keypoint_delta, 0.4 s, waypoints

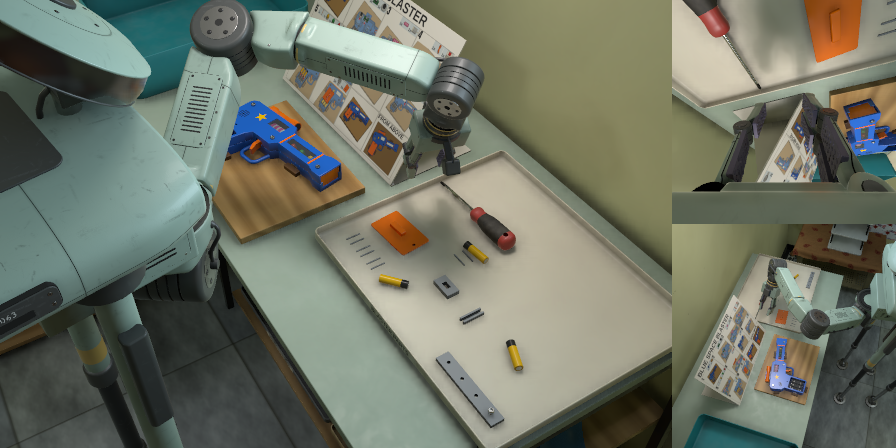R 134 896 1046, -9 91 41, -98 0 -21, 46. Base. Camera 1004, -2 71 71, 100 3 0

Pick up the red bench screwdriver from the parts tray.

R641530395450480539464481503 B500500500
